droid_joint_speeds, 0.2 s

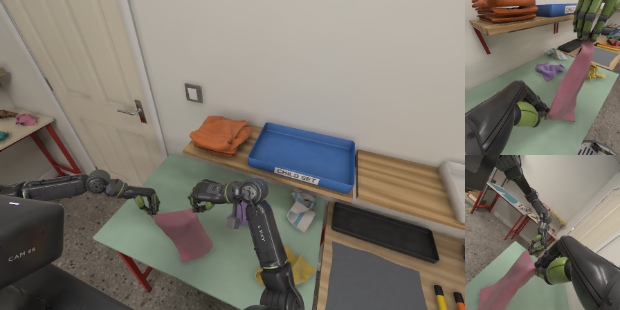R joints 48 28 -29 104 -80 83 140, 416 -36 311, -4 43 -90, -11 90 43, 0, tips 15 37 125, 23 48 125, 4 50 126, -13 47 121, -28 49 109. L joints 56 69 -70 119 90 -39 26, 401 148 196, -25 -50 -83, -90 44 0, 0, tips 13 -41 125, 20 -48 125, 5 -46 124, -12 -47 121, -28 -49 109. Torso joints 450. Base. Camera 65 -306 923, 69 28 -67, 38 -92 0

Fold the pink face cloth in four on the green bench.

[-0.27, 0.15, 0.02, 0.31, -0.32, -0.34, 0.26, 1.00, 0.000, 0.000, 0.000, 0.000, 0.000, 0.000, 0.000, 0.000, 0.000, 0.000, 0.000, 0.000, 0.000, 0.000, 0.000, 0.31, 0.08, 0.09, 0.21, -0.41, -0.45, 0.39, 1.00, 0.000, 0.000, 0.000, 0.000, 0.000, 0.000, 0.000, 0.000, 0.000, 0.000, 0.000, 0.000, 0.000, 0.000, 0.000, 0.000, 0.000, 0.000, 0.00]
